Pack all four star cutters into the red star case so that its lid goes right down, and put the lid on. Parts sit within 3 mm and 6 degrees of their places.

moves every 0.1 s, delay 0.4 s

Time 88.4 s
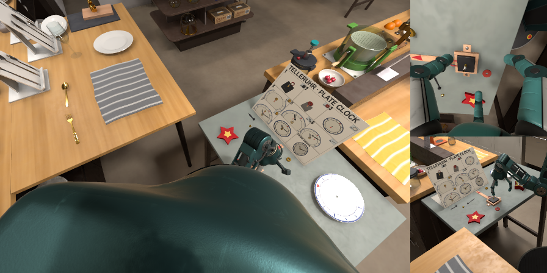C561 R556660309500600500400500490107t500438653i553531653m447531653e510638261

R471502547500495501500
R473503547500495500500
R476511543501495500500
R480522538501496501500
R487532526501496501500
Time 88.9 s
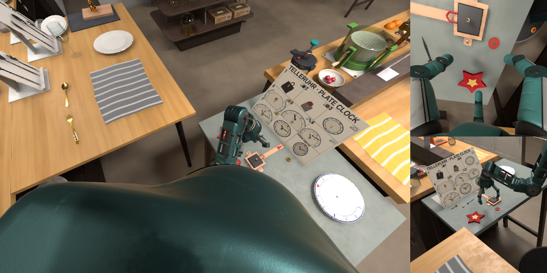C561 R540661336500600500402500481107t500438653i553531653m447531653e510634276

R494536515501496500500
R498532505501497500500
R499524500501498500500
R499513499
hold
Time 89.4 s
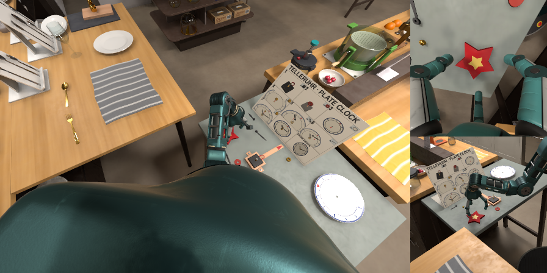C561 R528669357500600499404499473107t500438653i553531653m446531653e507629289

hold
hold
hold
R499506499t500504500i496498500m503498500
R498511498
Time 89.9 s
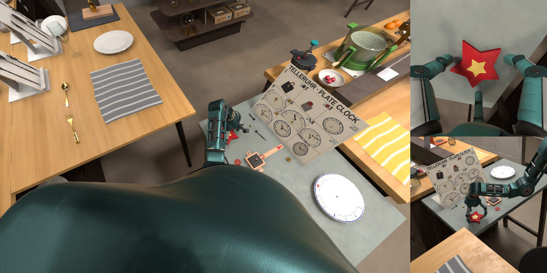C561 R527679358500600500405500470107t500438653i553531653m446531653e506629287

R498511499m503498500
R499508500t500502500i496498500m504498500
Rt500502500i496498500m504498500
Rt500502500i496498500m504498500
Rt500503500i496498500m504498500
Rt500503500i496498500m504498500
